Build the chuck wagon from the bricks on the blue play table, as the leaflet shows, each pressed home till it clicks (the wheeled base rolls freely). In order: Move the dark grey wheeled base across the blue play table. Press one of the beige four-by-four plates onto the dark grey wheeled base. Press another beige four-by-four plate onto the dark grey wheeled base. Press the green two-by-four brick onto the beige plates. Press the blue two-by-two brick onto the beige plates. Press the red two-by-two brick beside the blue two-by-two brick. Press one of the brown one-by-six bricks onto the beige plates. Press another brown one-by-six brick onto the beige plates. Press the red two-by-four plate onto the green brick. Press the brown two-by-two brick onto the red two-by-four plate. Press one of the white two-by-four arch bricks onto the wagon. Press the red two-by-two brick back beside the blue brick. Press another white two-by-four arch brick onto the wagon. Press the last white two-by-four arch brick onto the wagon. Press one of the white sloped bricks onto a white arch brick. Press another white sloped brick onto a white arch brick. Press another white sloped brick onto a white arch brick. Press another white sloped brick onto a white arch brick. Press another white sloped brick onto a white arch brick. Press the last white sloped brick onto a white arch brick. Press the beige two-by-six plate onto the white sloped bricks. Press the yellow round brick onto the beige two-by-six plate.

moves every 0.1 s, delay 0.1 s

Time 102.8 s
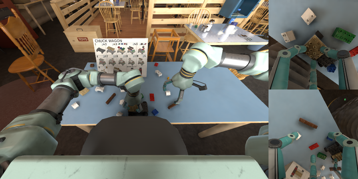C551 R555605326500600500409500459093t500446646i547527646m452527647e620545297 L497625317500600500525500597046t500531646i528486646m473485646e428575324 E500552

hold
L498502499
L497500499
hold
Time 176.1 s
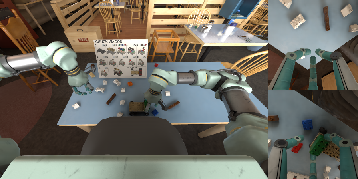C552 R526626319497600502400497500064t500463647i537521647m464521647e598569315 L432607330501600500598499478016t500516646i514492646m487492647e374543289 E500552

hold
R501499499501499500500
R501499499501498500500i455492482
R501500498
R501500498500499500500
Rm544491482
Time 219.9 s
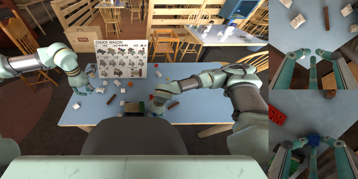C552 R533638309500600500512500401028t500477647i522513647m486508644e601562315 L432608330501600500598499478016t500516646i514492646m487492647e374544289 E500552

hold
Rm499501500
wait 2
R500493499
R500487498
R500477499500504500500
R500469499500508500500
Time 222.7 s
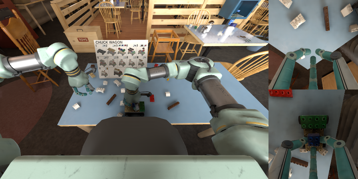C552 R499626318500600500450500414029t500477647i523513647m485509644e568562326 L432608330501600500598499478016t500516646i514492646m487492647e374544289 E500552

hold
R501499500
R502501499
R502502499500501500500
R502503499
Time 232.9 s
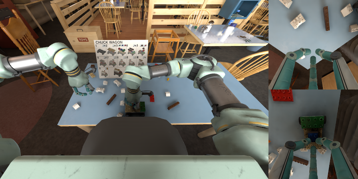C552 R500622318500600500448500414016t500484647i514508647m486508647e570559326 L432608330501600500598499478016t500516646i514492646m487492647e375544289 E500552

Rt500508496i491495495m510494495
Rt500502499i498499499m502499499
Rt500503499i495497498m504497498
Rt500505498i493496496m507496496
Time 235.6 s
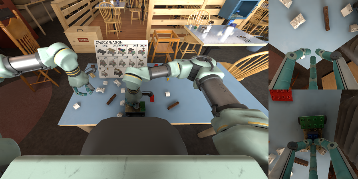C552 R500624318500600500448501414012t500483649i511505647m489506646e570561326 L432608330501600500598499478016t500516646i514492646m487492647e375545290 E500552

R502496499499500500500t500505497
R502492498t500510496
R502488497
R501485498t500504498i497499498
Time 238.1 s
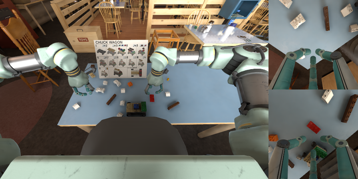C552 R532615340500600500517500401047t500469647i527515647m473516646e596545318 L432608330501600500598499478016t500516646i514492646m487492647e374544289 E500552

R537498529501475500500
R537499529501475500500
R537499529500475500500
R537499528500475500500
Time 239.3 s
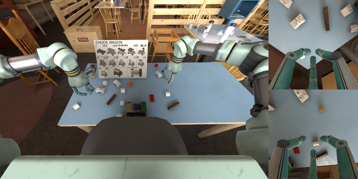C552 R564613366500600500581500441047t500469647i527515647m473516646e604540309 L430606330500600500597499477016t500516646i514492646m487492647e372543290 E500552

R520498515501486500500
R513498509501491499500
hold
hold
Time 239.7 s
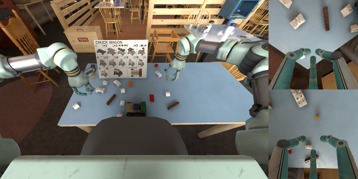C552 R570613371500600500589500454047t500469647i527515647m473516646e603540310 L430606330500600500597499477016t500516646i514492646m487492647e372542289 E500552

R501498500
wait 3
R501499498 B500500501
R502499498500501500500 B500500502
R504499497 B500499504
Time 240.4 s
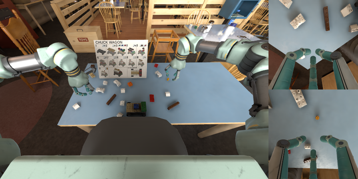C552 R571613371500600500589500455047t500469647i527515647m473516646e603539310 L430606329500600500597499477016t500516646i514492646m487492647e372542289 E500552

R506499496 B499499505
R508499495500502500500 B499499507
R510499494 B499499508
R511498493500503500500 B499498510
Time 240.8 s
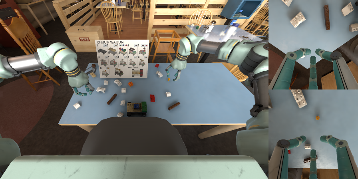C552 R572613370500600500589500454047t500469647i527515647m473516646e604539309 L430606329500600500597499477016t500516646i514492646m487492647e372542289 E500552

R513499493500503500500 B499498511
R514499491500504501500 B499498513
R516499491500504500500 B499498514
R517498489500504500500 B499497515
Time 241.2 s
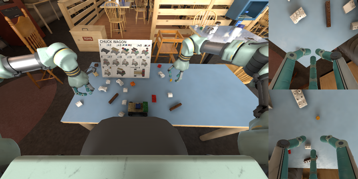C552 R575613369500600500587500451047t500469647i527515647m473516646e607539308 L430606329500600500597499477016t500516646i514492646m487492647e372542289 E500552

R518498488500504500500 B499497517
R520499487500505500500 B499497518
R521499487500505500500 B499497519
R522499486500505500500 B498497520
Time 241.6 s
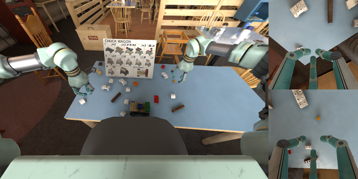C552 R580613366500600500585500447047t500469647i527515647m473516646e612539304 L429606329500600500597499477016t500516646i514492646m487492647e372543289 E500552

R523498485500505500500 B498497521
R524498483500506500500 B498497521
R524498482500506500500 B498496522
R525500481500506500500 B498496523
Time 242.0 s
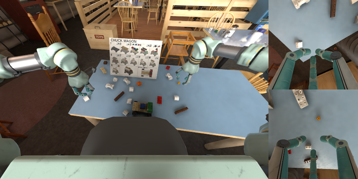C552 R589615364500600500583500444047t500469647i527515647m473516646e619541302 L431608329501600500598499479016t500516646i514492646m487492647e374544288 E500552

R525499480500507500500 B498496524
R525499480500507500500 B498496525
R525498479500507500500 B498496525
R525498478500507500500 B498496525
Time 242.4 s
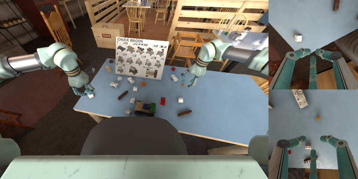C552 R595617356500600500578500438047t500469647i527515647m473516646e624544293 L429610327500600500598499479016t500516646i514492646m487492647e372547286 E500552

R525499478500507500500 B498496525
R525499477500507500500 B498496525
R525499477500507500500 B498496525
R524499476500507500500 B498496526
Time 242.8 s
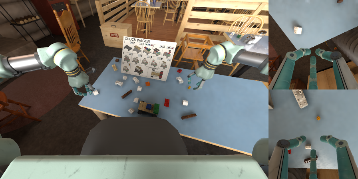C552 R603617350500600500573500432047t500469647i527515647m473516646e629544285 L429610327501600500598499479016t500516646i514492646m487492647e372547286 E500552

R523498475500507500500 B498496526
R522498475500507500500 B498496525
R522498475500507500500 B498496524
R521499475500506500500 B498496524
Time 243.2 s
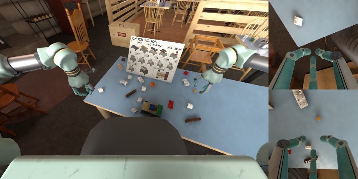C552 R610617342500600501568501427047t500469647i527515647m473516646e635545277 L429610327500600500598499479016t500516646i514492646m487492647e372547286 E500552

R520499476500506500500 B498496523
R519499476500506500500 B499496523
R518499476499506500500 B499496522
R517499477499506500500 B498496521
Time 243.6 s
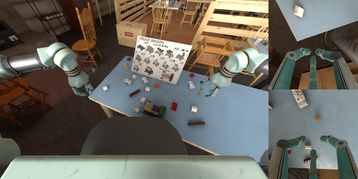C552 R617615336500600501563501422047t500469647i527515647m473516646e639544269 L429607328500600500598499478016t500516646i514492646m487492647e372544287 E500552

R516499477500506500500 B498497520
R515498477500506500500 B499497520
R514498479500505500500 B499497518
R513498481500505500500 B498497517
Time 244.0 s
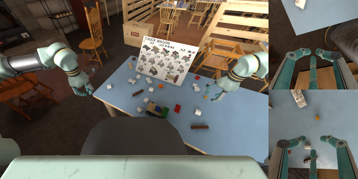C552 R623615328500600500557501418047t500469647i527515647m473516646e641546261 L429607328500600500598500478016t500516646i514492646m487492647e372544288 E500552

R512499482500504499500 B498497516
R510498482500504499500 B499498515
R509498483500504500500 B499498513
R508498485500504500500 B499498512
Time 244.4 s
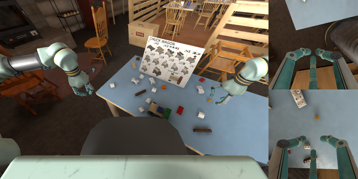C552 R627615323500600500553500415047t500469647i527515647m473516646e643547254 L430607329500600500598500478016t500516646i514492646m487492647e372544288 E500552

R507498487500503500500 B499498511
R506499488 B499499509
R505499490500502500500 B500499507
R504498491 B500499506
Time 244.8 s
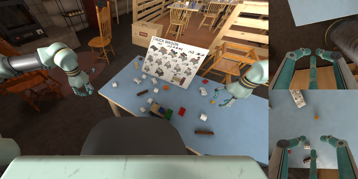C552 R630615318500600500550500413047t500469647i527515647m473516646e644549249 L430607329500600500597500478016t500516646i514492646m487492647e372544288 E500552

R503498494500502500500 B500499505
R502498495
R500498497 B500500501
R497499501500500500500 B499500501
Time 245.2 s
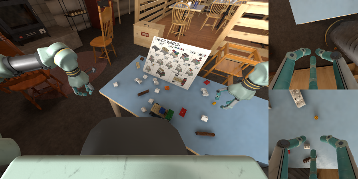C552 R630615317500600500548500412047t500469647i527515647m473516646e644550248 L429607330500600500597500478016t500516646i514492646m487492647e372544289 E500552

R496499501 B499499502
R497499499 B500499503
R500499495500501500500 B500499505
R503499493 B500499507
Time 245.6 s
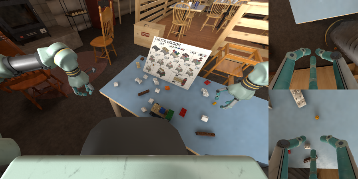C552 R630615317500600500548500412047t500469647i527515647m473516646e644550249 L429607330500600500597500478016t500516646i514492646m487492647e372544289 E500552

R504498490500502500500 B500498508
R505498488500502500500 B499498510
R505498486500503500500 B499498511
R506498485500503500500 B499497513
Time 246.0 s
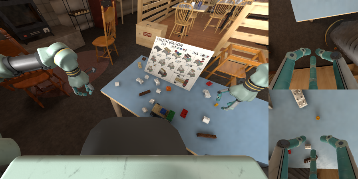C552 R631615315500600500547500412047t500469647i527515647m473516646e644550246 L429607329500600500598500478016t500516646i514492646m487492647e372544289 E500552

R506498483500504500500 B499497514
R507499482500504500500 B499497515
R508498480500505500500 B500496516
R508498478500505499500 B499496518
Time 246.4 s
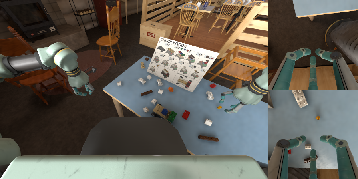C552 R633615311500600500544500410047t500469647i527515647m473516646e645552241 L429607329500600500598500478016t500516646i514492646m487492647e371544289 E500552

R509499477500505500500 B499496519
R508499474500505500500e499511477 B499496519
R508498473500505500500 B499495520
R509499473500506500500 B499495522
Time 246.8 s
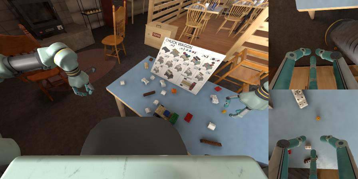C551 R635613305500600500539500408047t500469647i527515647m473516646e645552235 L428605330500600500598500478016t500516646i514492646m487492647e371542289 E500552

R509498472500506500500 B499495523
R508499470500507500500e496511473 B498495523
R508498469500507500500 B498495524
R507498468500507500500 B499495524
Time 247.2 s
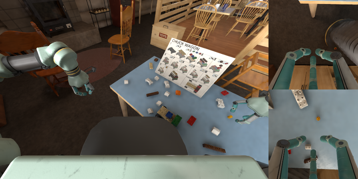C551 R638612297500600500533500406047t500469647i527515647m473516646e644555226 L428605330500600500598499479016t500516646i514492646m487492647e371542289 E500552

R507499468500507500500 B499495525
R506499468499507500500e492509472 B499495525
R506499467499507499500 B499494525
R505498466500507500500 B498494525
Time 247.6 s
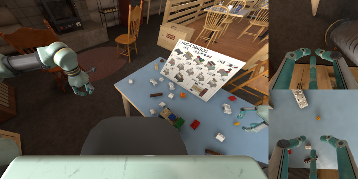C551 R641612287500600501526501403047t500469647i527515647m473516646e642558217 L428605330500600500598500479016t500516646i514492646m487492647e371542289 E500552

R505500466500507500500 B498494526
R505499465500507500500 B499495525
R504498466500507500500e489506471 B499495525
R503498467500507500500 B498495525
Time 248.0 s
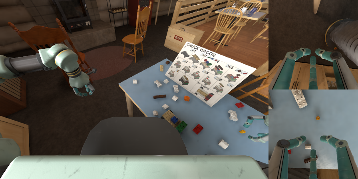C552 R644616278500600501520501402047t500469647i527515647m473516646e641564208 L429608328500600500598500480016t500516646i514492646m487492647e372545287 E500552

R502498467500507500500 B498495525
R502498466500506500500 B499495524
R501498467499506500500 B499495523
R500499469499506500500e485503475 B499495522
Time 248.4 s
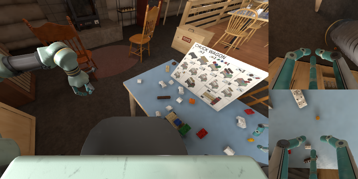C552 R647615262500600501511501401047t500469647i527515647m473516646e638565193 L432607325500600500598500479016t500516646i514492646m487492647e375544285 E500552

R500499470499506500500 B499495522
R499499471500506500500 B499495521
R499499472500506500500 B499495520
R499499473500506500500 B499496519
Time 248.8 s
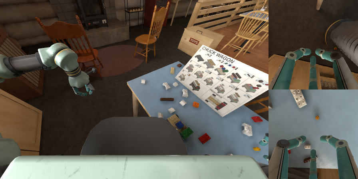C552 R648616253500600500504500400047t500469647i527515647m473516646e634566184 L432608326500600500598500478016t500516646i514492646m487492647e375545285 E500552

R499498475500505500500 B499496518
R498499476500505500500e486502482 B499496517
R498499478500504500500 B499497516
R498499479500504500500 B499497515
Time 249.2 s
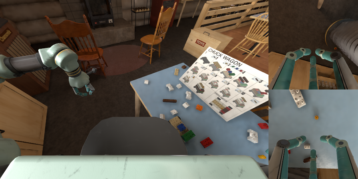C552 R646615250500600500499500400047t500469647i527515647m473516646e628566183 L429608328500600500598499480016t500516646i514492646m487492647e373545287 E500552

R497498481500504500500 B499497513
R497498483500504500500 B499497511
R498499485 B499498510
R498499487500503500500 B500498509
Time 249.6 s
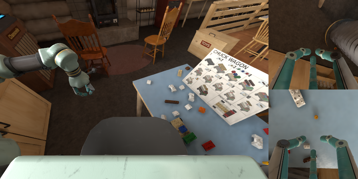C550 R637615239500600500492500400047t500469647i527515647m473516646e613566174 L424607330500600500597500476016t500516646i514492646m487492647e366544291 E500552

R498499489 B500499507
R499499491 B500499506
R499499493500501499500 B499499504
B500499503
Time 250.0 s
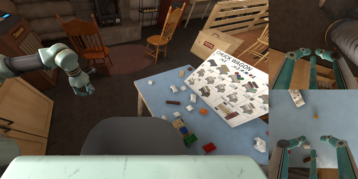C550 R636615236500600500489500401047t500469647i527515647m473516646e611565171 L424608331500600500597500476016t500516646i514492646m487492647e366544291 E500552

R500499496
hold
hold
R499498499
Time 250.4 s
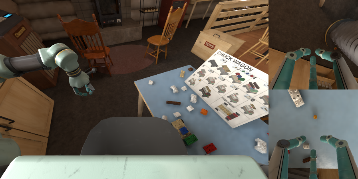C550 R637615234500600500488500401047t500469647i527515647m473516646e610565170 L424607331500600500597500476016t500516646i514492646m487492647e366544292 E500552

hold
hold
hold
R505499504t500496500i503502500m497502500
R512499509e512502511
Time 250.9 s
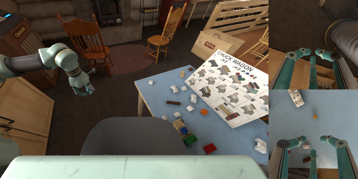C550 R636615234501600500488500401047t500468647i527516647m473516646e610565170 L424608331500600500597500476016t500516646i514492646m487492647e366544292 E500552

R522500516
R530500523
R538500529
R543501532e530497539
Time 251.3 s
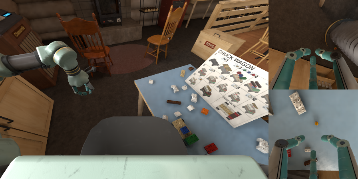C552 R650612241500600500489500401054t500465647i530517647m470518646e622562176 L430605332500600500597499477016t500516646i514492646m487492647e373542292 E500552

R547503534
R549503535
R549504536e527497548
R548506537
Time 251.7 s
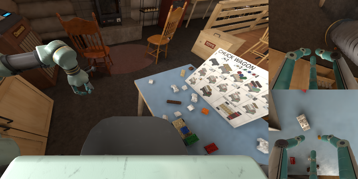C552 R665613253500600500490500401054t500465647i530517647m470518646e631560189 L430604331500600500597500477016t500516646i514492646m487492647e372542291 E500552

R547509537500499499500
R546511536
R545512535
R543512534e516496557
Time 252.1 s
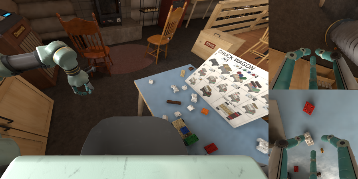C552 R680617264500600500490500401054t500465647i530517647m470518646e639559205 L430605331500600500597500477016t500516646i514492646m487492647e372542292 E500552

R541513533
R537512531
R532509526
R526506519
